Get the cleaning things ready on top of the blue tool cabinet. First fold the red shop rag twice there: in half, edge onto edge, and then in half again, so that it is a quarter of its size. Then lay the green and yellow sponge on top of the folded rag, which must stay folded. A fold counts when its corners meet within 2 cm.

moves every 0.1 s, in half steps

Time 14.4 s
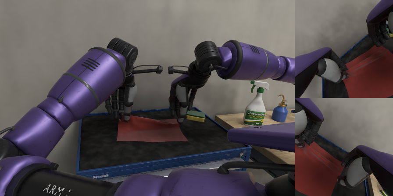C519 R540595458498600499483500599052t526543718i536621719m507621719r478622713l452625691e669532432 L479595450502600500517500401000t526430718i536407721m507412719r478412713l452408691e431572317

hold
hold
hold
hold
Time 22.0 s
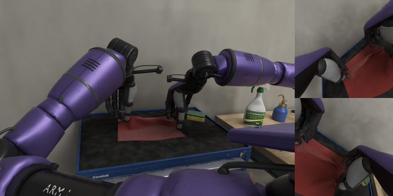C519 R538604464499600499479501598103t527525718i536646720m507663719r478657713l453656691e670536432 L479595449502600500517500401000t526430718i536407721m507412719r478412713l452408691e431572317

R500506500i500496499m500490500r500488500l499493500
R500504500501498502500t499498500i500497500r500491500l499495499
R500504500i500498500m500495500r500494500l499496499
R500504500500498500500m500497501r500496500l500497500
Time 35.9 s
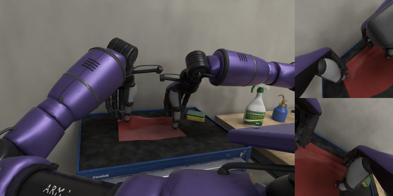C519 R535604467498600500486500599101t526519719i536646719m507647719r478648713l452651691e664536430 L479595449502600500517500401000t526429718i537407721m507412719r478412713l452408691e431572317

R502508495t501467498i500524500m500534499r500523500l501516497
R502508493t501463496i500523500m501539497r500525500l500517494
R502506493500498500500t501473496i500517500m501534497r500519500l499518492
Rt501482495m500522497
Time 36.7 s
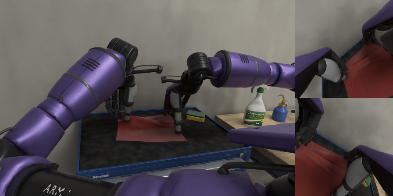C519 R535604466498600501484498599168t527479715i537678720m507683718r478679713l452673684e665537431 L479595450502600500517500401000t526429718i537407721m507412719r478412713l452408691e431572317

R500500494t499509503m500489502
R501502496497498499500t499507502i500499500m500493501
R501504496t499506502
R502504493500498500500
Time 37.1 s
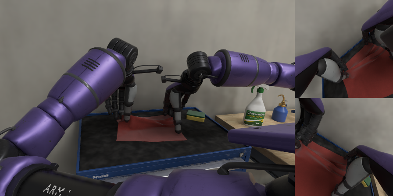C519 R535604466498600501483499599164t526486718i537677720m507677719r478679713l452673684e665536431 L479595450502600500517500401000t526429718i537407721m507412719r478412713l452408691e431572317

hold
R502504495500498500500m501498501
R501504496
R500504494500498500500m501500501
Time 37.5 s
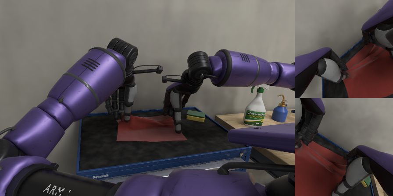C519 R535604465498600501482499598162t526488718i537677720m507675719r478679713l452673684e666536431 L479595450502600500517500401000t526429718i537407721m507412719r478412713l452408691e431572317

Rt499501500
R502506493500496500500t499500500
R502506493m500501500
Rt499499500
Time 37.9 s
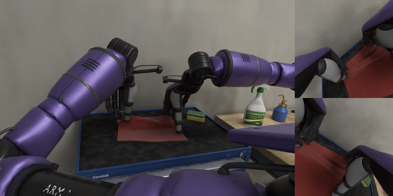C519 R535604465498600501481499598163t526487718i537677720m507677720r478679713l452673684e666536431 L479595449502600500517500401000t526429718i537407721m507412719r478412713l452408691e431572317

R499506492498498501500
hold
R499504492500496500500
Rt500500499
R500504494
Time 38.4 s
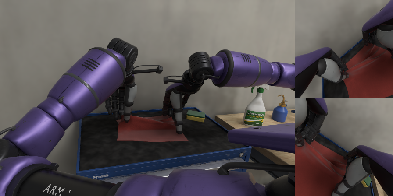C519 R535604464498600501479499598165t525487718i537677720m507678719r478679713l452673684e667536431 L479595450502600500517500401000t526429718i537407721m507412719r478412713l452408691e431572317

hold
Rt501500500
Rt501498499m500499500
Rt500493497
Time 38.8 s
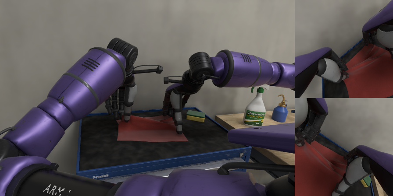C519 R535604464498600501479498598166t526486717i537677720m507678719r478679713l452673684e667536431 L479595449502600500517500401000t526429718i537407721m507412719r478412713l452408691e431572317

Rt500492497
Rt500500501m500498500l499499501
R501494496t500513503i500491500m500490500r500492500l500491504
R501482496t500517503i500488500m500488500r500489500l500490505
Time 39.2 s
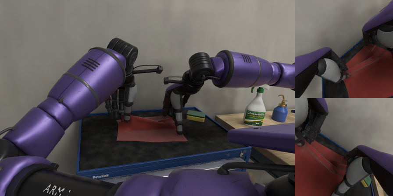C519 R535604464498600502479498598165t526484716i536675720m507675719r478677713l451671685e667536431 L479595450502600500517500401000t526429718i537407721m507412719r478412713l452408691e431572317

R501472497i500490499m500487500r500489500l500493503
R501468497498500501500i500490499m500488500r500489500l500493503
R502474495t500502500i500489500m500488500r500489500l500488503
R502486495t500506499i500487500m500488500r500489500l500488502
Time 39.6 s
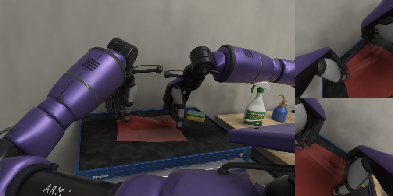C519 R535599464498600500479499598134t526498718i536659719m507658719r479661713l452657691e667533431 L479595450502600500517500401000t526429718i537407721m507412719r478412713l452408691e431572317

R502494495t500510499i500487500m500488500r500489500l500488500
R502498495500502500500t500511500i500488500m500488500r500489500l500490499
Rt500513500i500487500m500488500r500489500l500490500
Rt500513500i500488500m500488500r500488500l500495500
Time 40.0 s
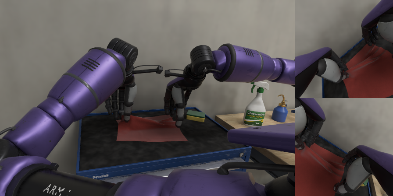C519 R536598463498600500480499598105t526511718i536642719m507643719r479647713l452641691e667533431 L479595450502600500517500401000t526429718i537407721m507412719r478412713l452408691e431572317

R501498496t500512500i500489500m500489500r500488500l500494500
R502498495t500512500i500495500m500495500r500489500
Rt500511500i500496500m500496500r500495500
R502498495500502500500t500499500i501500500m500499500r500497500
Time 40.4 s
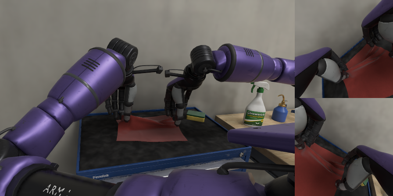C519 R536598463498600500480499598080t526527718i536632719m507633719r479633713l452636691e667533431 L479595450502600500517500401000t526429718i537407721m507412719r478412713l452408691e431572317

R502498495t500507500i500493500m500496500
Rt500503500i500499500m500499500
R502498495t500506500
R502498495t500505500i500501500m500499500
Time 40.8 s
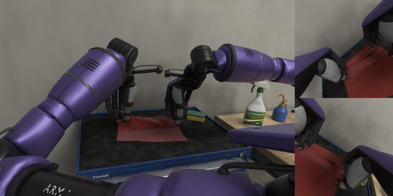C519 R536598462498600500481499598073t526531718i537630719m507630719r479633713l452636691e667533431 L479595450502600500517500401000t526429718i537407721m507412719r478412713l452408691e431572317

R502498495t500502500i500501500m500501500
R502498495
R502498495500502500500
hold
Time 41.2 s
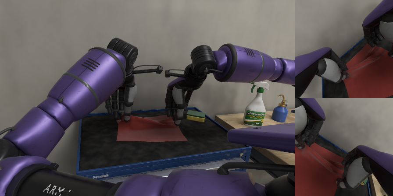C519 R536598462498600500482499598072t526533718i537631719m507631719r479633713l452636691e667533431 L479595450502600500517500401000t526429718i537407721m507412719r478412713l452408691e431572317

R501498496
R502498495
R502498495
R502498495
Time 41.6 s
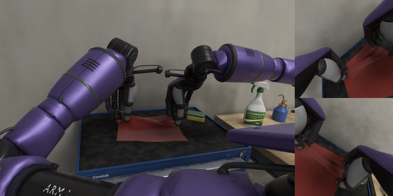C519 R537598461498600500482499598072t526533718i537631719m507631719r479633713l452636691e667533431 L479595450502600500517500401000t526429718i537407721m507412719r478412713l452408691e431572317

R502498495
R502498495499502498500
hold
R501498496
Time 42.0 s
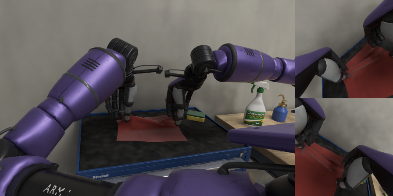C519 R537598461499600500483500598072t526533718i537631719m507631719r479633713l452636691e667532431 L479595450502600500517500401000t526429718i537407721m507412719r478412713l452408691e431572317

R502498493
Re496522499
R502498495498502501500
R502500495498502501500
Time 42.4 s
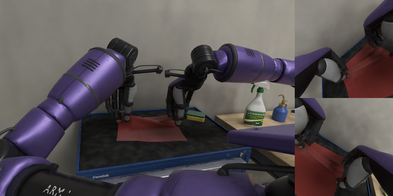C519 R537598460498600500483500599072t526533718i537631719m507631719r479633713l452636691e667534431 L479595449502600500517500401000t526429718i537407721m507412719r478412713l452408691e431572317

hold
hold
hold
hold
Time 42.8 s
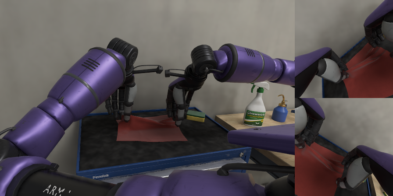C519 R537598460498600499483500599072t526533718i537631719m507631719r479633713l452636691e667534431 L479595450502600500517500401000t526429718i537407721m507412719r478412713l452408691e431572317

hold
hold
hold
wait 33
R494506502502496499500
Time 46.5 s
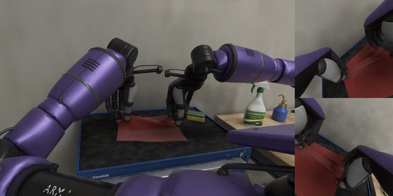C519 R537598460498600500483500599072t526533718i537631719m507631719r479632713l452636691e667534431 L479595450502600500517500401000t526429718i537407721m507412719r478412713l452408691e431572317

R489516504503490501500
R491522503500490500500
R494522502
R497518499501498502500
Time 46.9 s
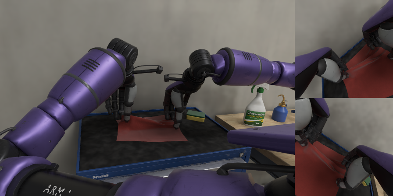C519 R535603461499600499478500597072t526533718i537631719m507631719r479632713l452636691e667536431 L479595450502600500517500401000t526429718i537407721m507412719r478412713l452408691e431572317

R501516496
hold
R503506497
hold
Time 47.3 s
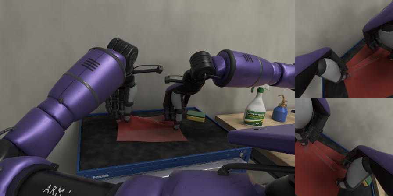C519 R535604461498600500477500597071t527533717i537631719m507631719r479632713l452636691e667537432 L479595449502600500517500401000t526429718i537407721m507412719r478412713l452408691e431572317

R501506497
hold
Rm500501501
hold
Rm499501501
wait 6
Rt499499501m500502501
hold
Rm501502501
hold
hold
Rt499499500
hold
hold
Rt499498499
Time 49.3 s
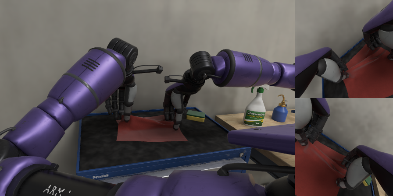C519 R535604461498600500478500597072t526533718i537631719m507631719r479632713l452636691e667537432 L479595449502600500517500401000t526429718i537407721m507412719r478412713l452408691e431572317

hold
hold
Rm499502501
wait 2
Rt500500501
hold
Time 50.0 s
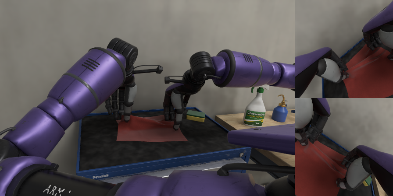C519 R535604461498600500477499597072t526533718i537631719m507631719r479632713l452636691e667537432 L479595449502600500517500401000t526429718i537407721m507412719r478412713l452408691e431572317

hold
Rt500505500i500495500m500495500r499494500l500494500
hold
Rt500506500i500495500m500494500r500494500l500494500
Rt500505500i500495500m500495500r500494500l500495500
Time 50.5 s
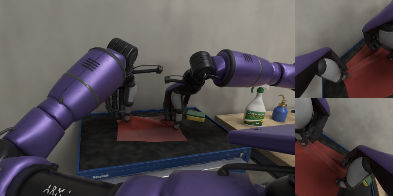C519 R535604461498600500477500597064t526536718i537626719m507626719r478627713l452630691e667537432 L479595449502600500517500401000t526429718i537407721m507412719r478412713l452408691e431572317

Rt500505500m500495500r500494500l500495500
Rt500505500i500495500m500495500r500494500l500495500
Rt500505500i500495500m500495500r500494500l500495500
Rt500506500m500495500r500494500l500495500
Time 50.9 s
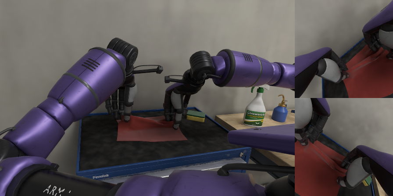C519 R535604461498600499477500597054t526540718i536620719m507620719r478619713l452623691e667537432 L479595449502600500517500401000t526429718i537407721m507412719r478412713l452408691e431572317

Rt500506500i500495500m500495500r500494500l500495500
Rt500506499i500495500m500496500r500494500l500495500
Rt500507499i500495500m500496500r500494500l500495500
Ri500495500m500496500r500494500l500495500
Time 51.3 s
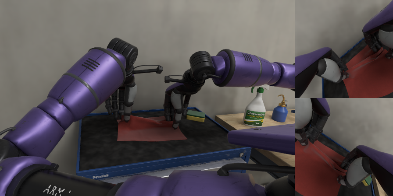C519 R535604461498600499477500597042t526546717i536614719m507614719r478611713l452617691e667537432 L479595449502600500517500401000t526429718i537407721m507412719r478412713l452408691e431572317

Rt500504500i500495500m500496500r500494500l500495500
Rt500504500i500495500m500496500r500494500l500495500
Ri500495500m500496500r500494500l500495500
Rt500505500i500495500m500496500r500494500l500495500
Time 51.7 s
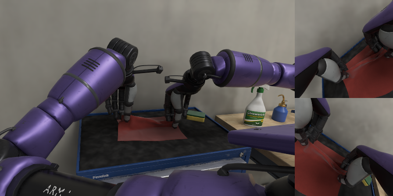C519 R535604461498600500477500597032t526550717i536608719m507609719r478603713l451610691e667537432 L479595449502600500517500401000t526429718i537407721m507412719r478412713l452408691e431572317

Ri500495500m500496500r500494500l500495500
Rt500505500i500495500m500496500r500494500l500495500
Rt500505500i500495500m500496500r500494500l501495500
Rt500505500i500495500m500496500r500494499l501495500
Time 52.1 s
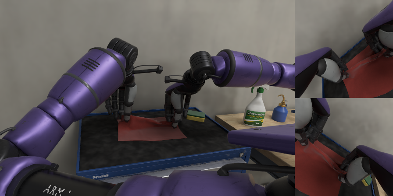C519 R535604461498600500477500597023t526554717i536602719m507605719r478597713l451605691e667537432 L479595449502600500517500401000t526429718i537407721m507412719r478412713l452408691e431572317

Rt500505500i500495500m500496501r500494499l500495500
Rt500505500i500495500m500496501r500494500l500495500
Rt500506500i500494500m500496500l500495500
Rt500506500i500494500m500495500l500495500
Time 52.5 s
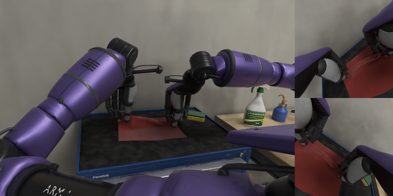C519 R535604461498600500477500597011t526560718i536595720m507598719r478589713l452597691e667537432 L479595449502600500517500401000t526429718i537407721m507412719r478412713l452408691e431572317

Rt500506500i500494500m500495500l500495500
Rt500506500i500494499m500495500l500496500
Rt500506500m500495500
Rt500507499m500495500
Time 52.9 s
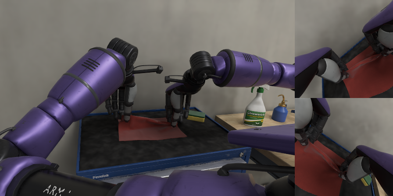C519 R535604461498600500477500597000t526565718i537590720m507592719r478588713l452592691e667537432 L479595449502600500517500401000t526429718i537407721m507412719r478412713l452408691e431572317

Rt500502499m500495500
Rt501511497i500494498m500499499
Rt502520494i499489496m500497498
Rt503529491i499485495m501496497
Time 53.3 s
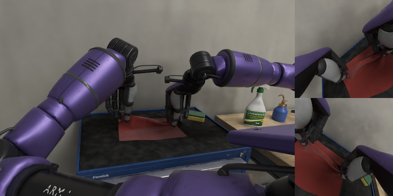C519 R535604461498600499477500597000t526567718i537590720m507589719r478588713l452592691e667537432 L479595449502600500517500401000t526429718i537407721m507412719r478412713l452408691e431572317

hold
Ri498484494
Rt503527491i498483494m500495498
hold
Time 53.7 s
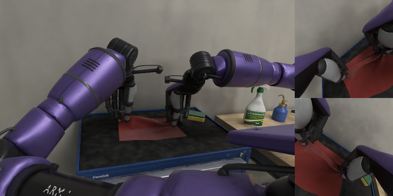C519 R535604461498600500477500597000t525568718i537591721m508589719r478588713l452592691e667537432 L479595449502600500517500401000t526429718i537407721m507412719r478412713l452408691e431572317

hold
Rt503527490m500494497
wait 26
R502502499
R504490499502502499500
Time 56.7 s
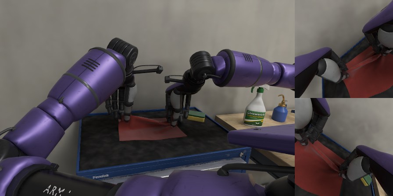C519 R535604461498600500478500597000t525568718i538590721m507589719r478588713l452592691e667537432 L479595450502600500517500401000t526429718i537407721m507412719r478412713l452408691e431572317

R505480496502504499500
R507472491500504500500
R509474488500506500500
R511478490500508500500
